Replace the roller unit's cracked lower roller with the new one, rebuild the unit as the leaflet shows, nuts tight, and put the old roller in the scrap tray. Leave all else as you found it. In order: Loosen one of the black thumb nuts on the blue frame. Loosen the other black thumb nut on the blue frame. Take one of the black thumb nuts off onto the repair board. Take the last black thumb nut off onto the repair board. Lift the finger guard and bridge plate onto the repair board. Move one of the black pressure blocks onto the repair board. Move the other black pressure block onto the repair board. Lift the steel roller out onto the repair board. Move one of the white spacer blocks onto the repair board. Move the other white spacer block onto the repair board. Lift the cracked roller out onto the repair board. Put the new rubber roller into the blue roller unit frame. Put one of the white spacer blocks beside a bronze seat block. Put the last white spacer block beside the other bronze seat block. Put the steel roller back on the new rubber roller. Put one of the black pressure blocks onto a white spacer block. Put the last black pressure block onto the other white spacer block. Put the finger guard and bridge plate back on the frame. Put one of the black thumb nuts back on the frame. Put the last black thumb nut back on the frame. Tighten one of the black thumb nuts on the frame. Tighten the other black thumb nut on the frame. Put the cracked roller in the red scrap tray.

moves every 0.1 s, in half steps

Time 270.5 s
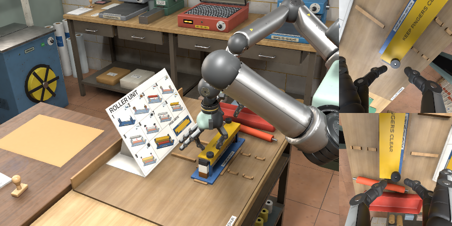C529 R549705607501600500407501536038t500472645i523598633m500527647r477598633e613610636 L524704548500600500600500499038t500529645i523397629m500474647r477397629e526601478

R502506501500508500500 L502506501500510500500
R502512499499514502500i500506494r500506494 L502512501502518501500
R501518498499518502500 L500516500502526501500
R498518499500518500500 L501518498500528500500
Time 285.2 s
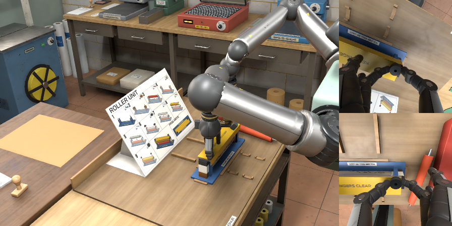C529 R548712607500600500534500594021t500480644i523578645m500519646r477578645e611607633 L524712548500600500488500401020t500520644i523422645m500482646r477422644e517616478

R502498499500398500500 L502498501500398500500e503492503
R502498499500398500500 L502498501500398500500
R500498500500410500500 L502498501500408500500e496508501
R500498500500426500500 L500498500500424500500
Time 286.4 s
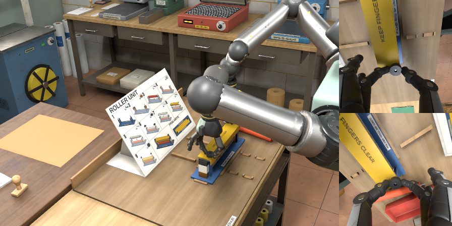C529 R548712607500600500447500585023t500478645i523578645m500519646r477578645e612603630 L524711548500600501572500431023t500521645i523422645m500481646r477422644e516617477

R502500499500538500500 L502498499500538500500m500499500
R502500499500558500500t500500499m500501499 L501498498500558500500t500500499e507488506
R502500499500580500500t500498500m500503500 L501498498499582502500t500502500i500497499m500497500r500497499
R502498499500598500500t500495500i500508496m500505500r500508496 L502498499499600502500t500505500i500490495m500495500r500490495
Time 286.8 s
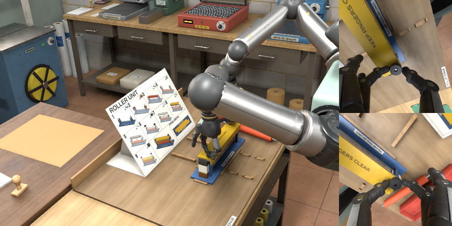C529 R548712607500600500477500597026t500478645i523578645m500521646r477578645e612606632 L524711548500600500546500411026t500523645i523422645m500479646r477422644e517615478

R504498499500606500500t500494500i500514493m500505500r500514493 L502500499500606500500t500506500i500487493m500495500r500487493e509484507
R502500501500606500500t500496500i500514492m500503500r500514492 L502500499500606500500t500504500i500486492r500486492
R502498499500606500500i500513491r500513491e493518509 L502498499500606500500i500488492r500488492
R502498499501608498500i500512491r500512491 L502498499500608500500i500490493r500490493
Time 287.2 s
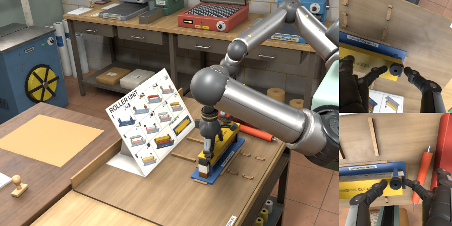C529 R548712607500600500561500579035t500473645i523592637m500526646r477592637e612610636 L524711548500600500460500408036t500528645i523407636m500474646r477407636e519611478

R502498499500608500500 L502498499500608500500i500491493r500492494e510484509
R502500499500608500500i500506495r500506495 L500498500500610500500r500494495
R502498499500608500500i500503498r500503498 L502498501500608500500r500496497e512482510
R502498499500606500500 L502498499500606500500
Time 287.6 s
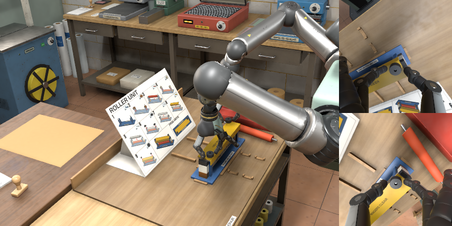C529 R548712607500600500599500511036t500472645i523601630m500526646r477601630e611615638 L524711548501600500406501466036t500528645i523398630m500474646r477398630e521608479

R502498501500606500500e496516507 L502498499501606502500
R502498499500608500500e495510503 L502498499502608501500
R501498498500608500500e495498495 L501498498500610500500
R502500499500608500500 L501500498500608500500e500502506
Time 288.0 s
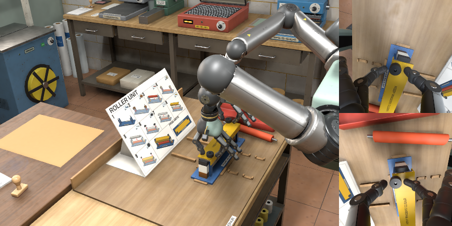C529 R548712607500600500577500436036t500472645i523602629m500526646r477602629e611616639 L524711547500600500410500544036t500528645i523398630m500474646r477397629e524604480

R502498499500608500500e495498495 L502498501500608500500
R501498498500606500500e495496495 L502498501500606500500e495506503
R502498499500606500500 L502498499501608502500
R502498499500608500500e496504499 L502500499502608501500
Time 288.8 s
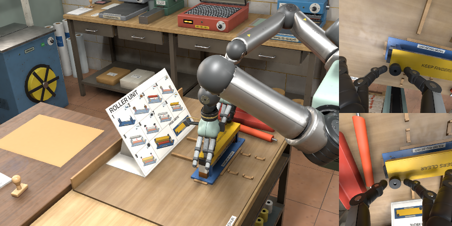C529 R548712607500600500434500425036t500472645i523602629m500526646r477602629e611617639 L523712548500600500548500588036t500528645i523398630m500474646r477397629e524604480

R502498499500606500500 L502498499502608501500e498506501
R502498499500608500500e498504501 L502498499500608500500
R502498499500608500500e499498498 L502498499500608500500
R504498499500604500500 L502498499500606500500
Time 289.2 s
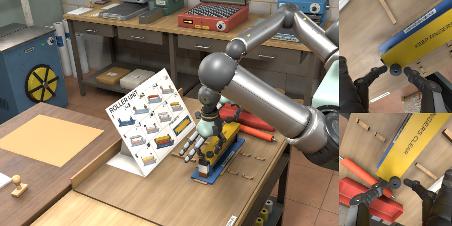C529 R548712607501600500401501486036t500472645i523602629m500526646r477602629e611616639 L523711548500600500593500536036t500528645i523398630m500474646r477397629e525603481

R502498499500586500500 L502498499500586500500
R502500501500562500500e497510503 L502498499500562500500
R502500499500534500500 L502498501502534501500
L501498498502512501500
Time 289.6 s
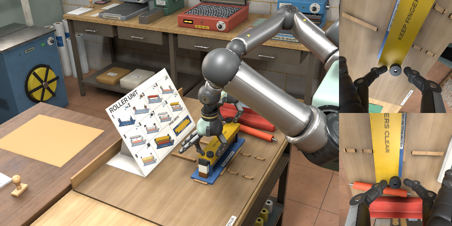C529 R548712607501600500409501542036t500472645i523602629m500526646r477602629e611618640 L524711548500600500598500478036t500528645i523398630m500474646r477397629e527601481

hold
hold
Rt500501500m500499500 Lt500499500m500501500
Rt500504500m500496500 Lt500496500m500505500
hold
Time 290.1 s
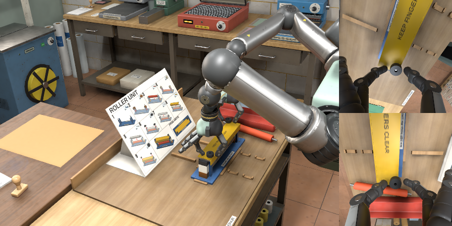C529 R548712607501600500410501543034t500473645i523602629m500525646r477602629e611618640 L523711548500600501597500477034t500527645i523398630m500475646r477397629e527601481

Rt500504500m500496500 Lt500496500
Rt500504500m500496500 Lt500496500m500505500
Rt500504500m500496500 Lt500496500m500505500
Rt500504500m500496500 Lt500496500
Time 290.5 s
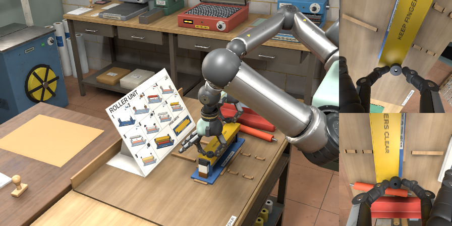C529 R548712607501600500410501543025t500478645i523602629m500521647r477602629e611618640 L524711548500600501597500477024t500523645i523398630m500481647r477397629e527601481

Rm500495499 Lt500497499m500505498
Rt500510497i500497502m500483494r500497502 Lt500490496i500504503m500516493r500503502
Rt500517493i500494505m500473488r500494505 Lt500482493i500506505m500527487r500506505
R501498498500498500500t500520491i500494505m500470485r500494505 L502500499500496500500t500480491i500506505m500530485r500506505
R501498498500478500500t500521491i500494505m500469485r500494505 L502498499500476500500t500480492i500506505r500506505
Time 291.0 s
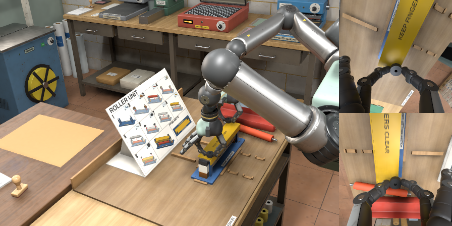C529 R548712607501600500408501540021t500479644i523597634m500518646r477597634e611618640 L523712548500600501598500481021t500521644i523403634m500483646r477403634e526601481

R501498498499454502500i500494505r500494505 L502498499500452500500i500506505m500529486r500506505
R501498498499428502500i500493505r500493505 L504498499500428500500i500507505r500507505
R501498498500408500500i500493505r500493505e499482489 L504496501500408500500i500507504r500507505
R501498498500400500500 L502496501500400500500i500506504
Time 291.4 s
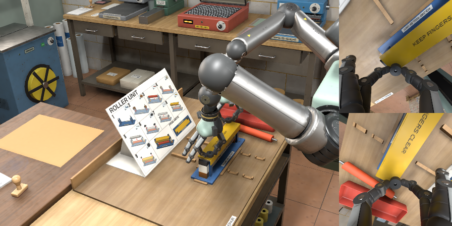C529 R548712607501600500401500484021t500479644i523590639m500518646r477590639e611616639 L523711548500600500593500537021t500521644i523412640m500482646r477410639e524604480

R501498498500396500500i500495503r500495503 L502498499500396500500i500507504r500504503
R502498499500396500500e497480487 L502498501500396500500i500507504e489516501
R501498498500398500500 L502498501500396500500i500505502r500501500
R501498498499398502500i500498501r500498501 L502496501500396500500i500503502r500499499
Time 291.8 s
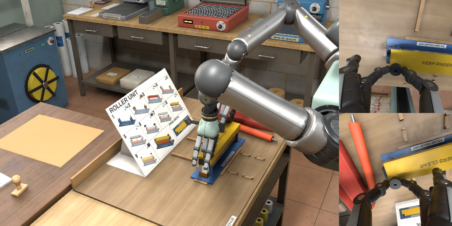C529 R548712607501600500440500420021t500479644i523585642m500518646r477585642e611612636 L524711547500600500540500591021t500521644i523418643m500482646r477414642e522607479

R501498498499398502500i500497501r500497501e500480485 L502498501500398500500i500503501
R501498498500398500500 L502498501502398501500
R501498498500398500500i500497501r500497501 L502498501502398501500e492514498
R501498498500398500500i500496502r500496502e498494493 L502498501500398500500i500502501
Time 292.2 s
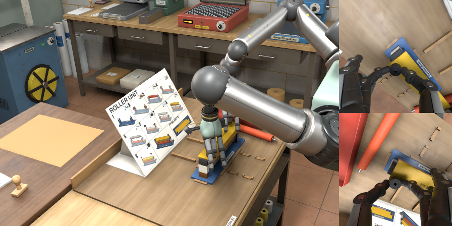C529 R548712607500600500512500401021t500479644i523582643m500518646r477582643e612607633 L524711547500600500466500594021t500520644i523421645m500482646r477416643e519611478

R501496498499396502500 L502498501500396500500
R500498500500398500500 L502498501500398500500
R501498498500400500500e495506503 L502496501500398500500
R501498498500400500500 L500498500502398501500
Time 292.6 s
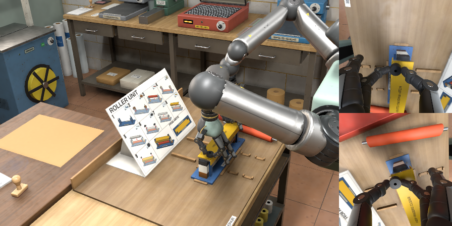C529 R548712607501600500577500436021t500480644i523579645m500518646r477579645e611607633 L524711547500600500410500544021t500520644i523422645m500482646r477416643e518614478

R500498500499398502500e497506503 L500498500502398501500e494512498
R501496498499396502500e498506501 L500498500500396500500
R501498498500398500500 L500498500500398500500e505494505
R501498498500400500500e496504499 L502498501500400500500
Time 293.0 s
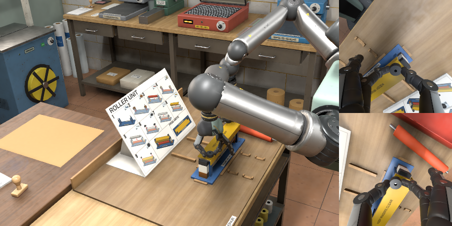C529 R548712607500600500600499508021t500480644i523579645m500518646r477579645e611607633 L524711548500600500405500469021t500520644i523422645m500482646r477416643e517616478

R501498498499398502500 L502498499500398500500
R501498498499398502500e498498499 L500498500500398500500e501498504
R501498498499398502500e496504501 L500498500500396500500e507486506
R501498498500398500500 L502498499499398502500
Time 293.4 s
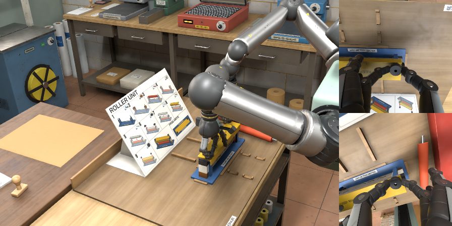C529 R548712607500600500567500574021t500480644i523579645m500518646r477579645e612607633 L524711548500600500453500411021t500521644i523422645m500482646r477416643e517615478

R501498498500398500500e496502499 L502498499500398500500
R501498498499398502500e498504501 L501498498500398500500e499500502
R501496498499398502500 L502498499500396500500e505490505
R501496498499398502500 L502498499500396500500
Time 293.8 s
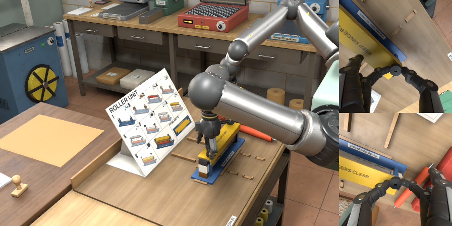C529 R548712607500600500497500600021t500480644i523579645m500518646r477579645e612606632 L524711548500600500528500404021t500521644i523422645m500482646r477416643e517615478

R501496498500402500500 L501498498500400500500e496512501
R501496498500418500500 L502498499500418500500
R501496498500438500500 L502498499500440500500
R501496498500464500500 L502498499500466500500
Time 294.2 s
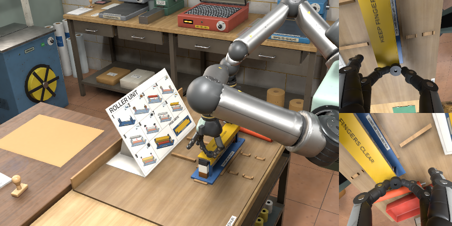C529 R548712607500600500445500583021t500480644i523579645m500518646r477579645e612603629 L524711548500600500574500433021t500521644i523422645m500482646r477416643e516617477

L502498499500488500500
hold
hold
R501498498499504502500t500510497i500499500m500484494r500499500 L502498501500502500500t500490497m500516494r500498499
R501498498499506502500t500501500i500499500m500499500r500499500 L502498501500504500500t500501500m500501500r500499500
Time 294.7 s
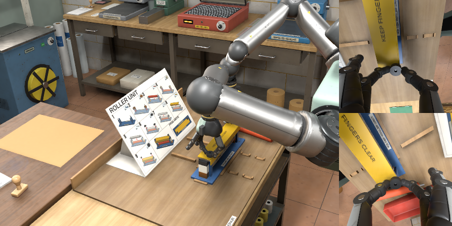C529 R548712607500600500444500583021t500480644i523579645m500518646r477579645e612602629 L524711548500600500575500434021t500521644i523422645m500482646r477416643e516618477

R500498500500512500500t500499500i500501500m500501500r500501500 L502498499500510500500m500499500
R500498500500520500500i500501500r500501500 L502498499500520500500
R501498498500538500500t500500499m500500499 L502500499500538500500t500500499m500500499r500501500e503492505
R502500499500558500500t500500499m500501499 L502500499500558500500t500501500i500498499m500499500r500499500
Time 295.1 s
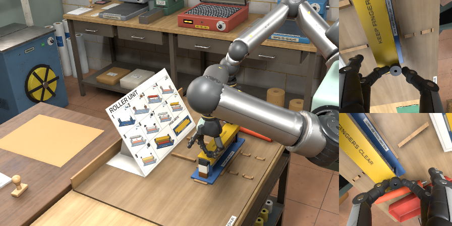C529 R548712607500600500453500588025t500477645i523579645m500521647r477579645e612603630 L524711548500600500567500426025t500523644i523422645m500480646r477415643e516617478

R504500501500582500500t500496500i500501499m500504500r500501499 L502498501500580500500t500505500i500495498m500495500r500498499
R504498501500600500500t500493500i500512493m500506500r500512493 L502498499500598500500t500505500m500495500r500496498e507486504
R502498499500606500500t500494500i500517490r500517490 L502498499500606500500r500498499
R502498499500606500500t500497500i500516490m500503500r500516490 L502498499500606500500t500501500i500490494r500492494e509484505
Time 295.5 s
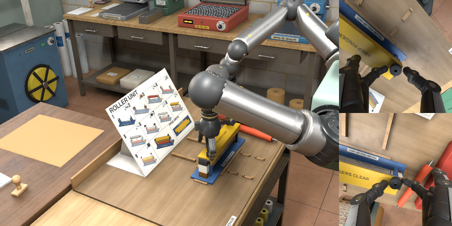C529 R548712607500600500525500597035t500473645i523588640m500526646r477588640e612608634 L524711548500600500500500400034t500527644i523417643m500475646r477412641e518614478

R502500499500608500500i500512491r500512491 L501500498500608500500i500488493r500490493
R502500499500608500500i500508494r500508494e497520512 L501500498502610501500t500500501i500488492r500492494e509484507
R502498499500608500500i500506495m500499500r500506495 L502498501502608501500i500490492r500488491
R502498499500608500500 L502498499500608500500i500492493
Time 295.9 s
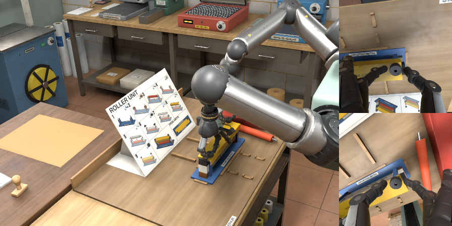C529 R548712607500600500587500550037t500472644i523601631m500527646r477601631e612612637 L524711548500600500428501431035t500527645i523405636m500474646r477405636e520610478

R502498501500608500500i500502498r500502498 L502498499499608502500i500493494r500493494e512482510
R502498501500606500500 L500498500499608502500i500495496
R502498499500606500500e494518507 L502498501500608500500r500496496
R502500499500608500500e493512502 L502498499500608500500
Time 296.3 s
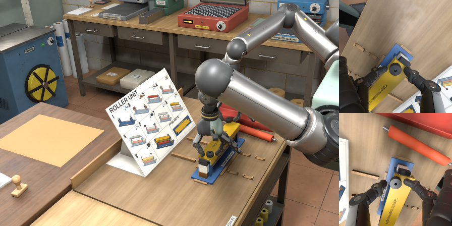C529 R548712607500600500596500472036t500472644i523602629m500526646r477602629e611616639 L524711548500600500400500505035t500527645i523398630m500474646r477400632e522606480

R501498498500608500500e495496495 L502498499500608500500
R502498499500608500500 L502498499500608500500r500497498e505494505
R502498499500606500500e496504499 L502498499500606500500
R502500499500606500500e495498495 L502498499500606500500r500497497e501498502
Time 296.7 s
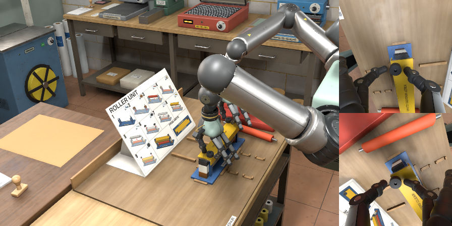C529 R548712607500600500554500416036t500472644i523602629m500526646r477602629e611617639 L524711548500600500427500569035t500527645i523398629m500474646r477399631e524604481

R501498498500606500500 L502498499500608500500e496506501
R501498498500606500500e496508501 L501500498500608500500r500499499
R502500501500608500500e497498497 L500500500502608501500e501498502
R502498501500606500500 L502498501502606501500e496506501
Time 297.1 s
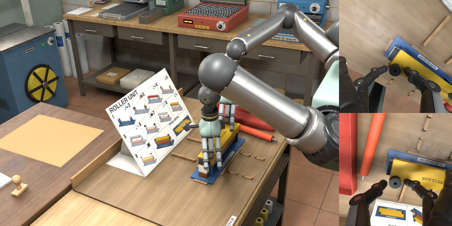C529 R548712607500600500468500405036t500472644i523602629m500526646r477602629e611616639 L523711548500600500509500600035t500527645i523398629m500474646r477397629e524604481

R502498499500606500500e496506501 L502498499500606500500e494508500
R502500499500608500500e497498497 L502498499500608500500
R502498499500608500500 L502498499500608500500e501500504
R502496499500606500500e498506501 L502498499500606500500e496506501
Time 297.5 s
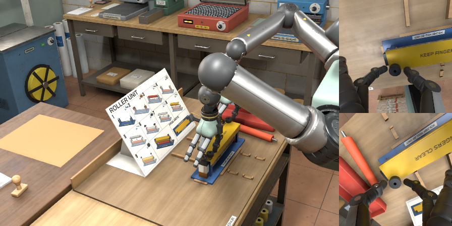C529 R548712607500600500415501448036t500472644i523602629m500526646r477602629e611616639 L524711548500600500571500570035t500527645i523398629m500474646r477397629e524604480

R502498499500608500500e499498498 L502500499500608500500
R501500498500604500500e499498498 L502498501500606500500
R502498499500586500500 L502498499500586500500
R502498499499564502500 L502498499500564500500
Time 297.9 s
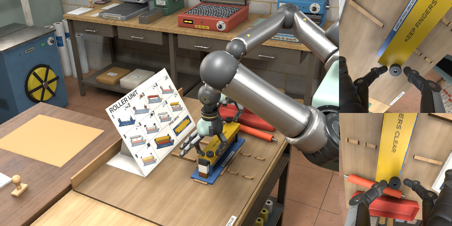C529 R548712607501600500403501522036t500472644i523602629m500526646r477602629e611617639 L524711548500600500600500500035t500527645i523398629m500474646r477397629e526602481

R502498499499534502500 L501498498500534500500
R502500499
hold
hold
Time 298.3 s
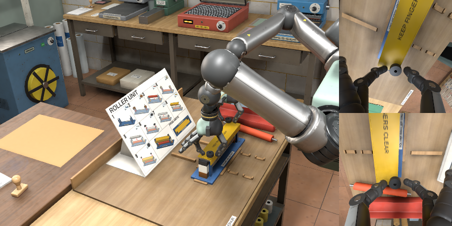C529 R548712607500600500410500543036t500472644i523602629m500526646r477602629e611618640 L524711548500600500598500479035t500527645i523398629m500474646r477397629e526601481

Rm500499500 Lt500497500m500501501
Rt500504500m500495500 Lt500494500m500504501
Lm500504500
Lt500494500m500506500
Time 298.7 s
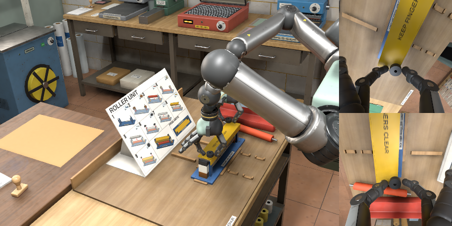C529 R548712607500600500410500543031t500474644i523602629m500523646r477602629e611618640 L524711548500600500598500479029t500523645i523398629m500477647r477397629e526601481

Rt500504500m500495500 Lt500494500m500506500
Rt500504500 Lt500499500m500505500
Rm500496500 Lt500498499m500502499
Rm500495499 Lt500490496i500502502m500513495r500503503
Rt500510497i500496504m500483494r500496504 Lt500482493i500506505m500524489r500506505
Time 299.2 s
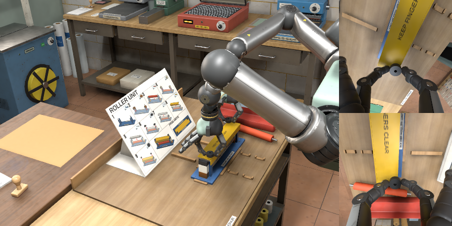C529 R548712607500600500410500543024t500477645i523602629m500519647r477602629e611618640 L524711548500600500598500479023t500522645i523398630m500480647r477397629e526601481

Rt500517493i500494505m500473487r500494505 Lt500477490m500531485
R502498499500496500500t500520492i500494505m500470485r500494505 L502498499501498502500i500506505r500506505
R502498499500478500500t500521492i500494505m500470485r500494505 L502498499501478502500i500506505r500506505
R502498499500454500500i500494505r500494505e496488491 L502498499500452500500i500507505r500507505
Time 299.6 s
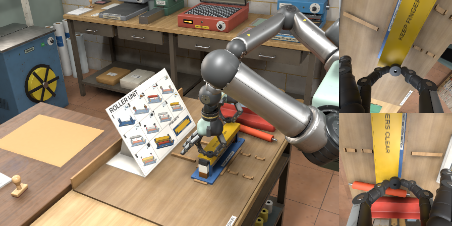C529 R548712607500600499407500537021t500479644i523597634m500517646r477597634e611618640 L524711548499600500599501485020t500520645i523404635m500482646r477404635e526602481

R502498499500426500500i500493505r500493505 L501498498500426500500i500507505r500507505
R502498499500408500500t500520492i500493505r500493505 L502496499500408500500
R502498499500400500500e497484489 L502498499500398500500i500505503r500506503
R502498499502398501500i500496503r500496503 L502498499500396500500
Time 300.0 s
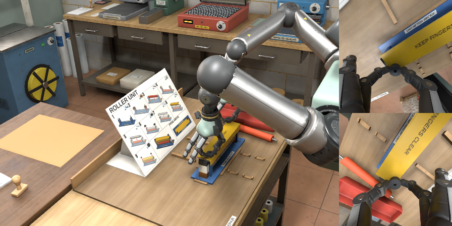C529 R548712607500600499403500474021t500479644i523589640m500517646r477589640e611614638 L524711548500600500588500547020t500520645i523411640m500481646r477412640e523605480

R502498499502398501500 L502498499500398500500e490516499
R502498501500398500500i500499501r500499501 L502498499500398500500i500504502r500506503
R502498501500398500500i500501499r500501499e498480485 L502498499500398500500i500504502r500506503
R502498501500398500500 L502498499500398500500
